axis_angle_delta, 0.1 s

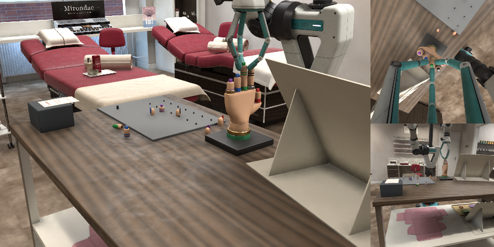R 415 39 1080, 2 -2 -100, -100 0 -2, 18, tips 0 -18 198, 13 7 198, -12 6 198. Base. Camera 1196 757 1285, -59 -74 -33, -78 63 -2

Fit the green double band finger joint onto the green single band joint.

position: 0.0 0.0 0.1; gripper: 2.4; thumb: 0.0 -0.3 0.0; index: 0.4 0.2 0.1; middle: -0.5 0.2 0.0
base: 0.0 0.0 0.0
